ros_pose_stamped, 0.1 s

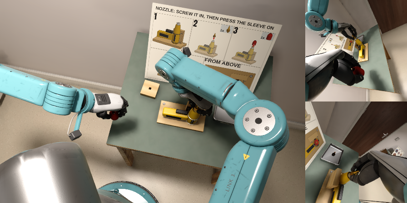R 484 -173 158, 1 0 -100, -28 -96 0, 9, tips 14 33 124, 24 57 125, 6 58 125. L 371 69 179, 0 0 -100, -64 77 0, 19, tips 15 -28 124, 23 -63 126, 7 -62 125. Base. Camera 157 -124 975, 34 11 -93, 31 -95 0
right_pose: {position: {x: 0.4839, y: -0.1726, z: 0.1585}, orientation: {x: 0.990, y: -0.141, z: 0.004, w: 0.000}}
right_gripper: {position: 0.0090}
right_thumb: {thumb_x: 0.0136, thumb_y: 0.0332, thumb_z: 0.1240}
right_index: {index_x: 0.0237, index_y: 0.0570, index_z: 0.1250}
right_middle: {middle_x: 0.0056, middle_y: 0.0576, middle_z: 0.1250}
left_pose: {position: {x: 0.3710, y: 0.0691, z: 0.1795}, orientation: {x: -0.341, y: 0.940, z: 0.001, w: 0.000}}
left_gripper: {position: 0.0195}
left_thumb: {thumb_x: 0.0152, thumb_y: -0.0284, thumb_z: 0.1241}
left_index: {index_x: 0.0234, index_y: -0.0632, index_z: 0.1256}
left_middle: {middle_x: 0.0068, middle_y: -0.0625, middle_z: 0.1253}
base: {forward: 0.0000, left: 0.0000, turn_left: 0.000}

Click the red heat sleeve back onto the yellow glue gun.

right_pose: {position: {x: 0.4837, y: -0.1729, z: 0.1582}, orientation: {x: 0.990, y: -0.139, z: 0.002, w: 0.000}}
right_gripper: {position: 0.0000}
right_thumb: {thumb_x: 0.0166, thumb_y: 0.0493, thumb_z: 0.1190}
right_index: {index_x: 0.0221, index_y: 0.0501, index_z: 0.1223}
right_middle: {middle_x: 0.0055, middle_y: 0.0498, middle_z: 0.1216}
left_pose: {position: {x: 0.3712, y: 0.0695, z: 0.1794}, orientation: {x: -0.341, y: 0.940, z: 0.000, w: 0.000}}
left_gripper: {position: 0.0044}
left_thumb: {thumb_x: 0.0162, thumb_y: -0.0474, thumb_z: 0.1181}
left_index: {index_x: 0.0217, index_y: -0.0526, index_z: 0.1223}
left_middle: {middle_x: 0.0061, middle_y: -0.0537, middle_z: 0.1217}
base: {forward: -0.0001, left: 0.0001, turn_left: 0.000}
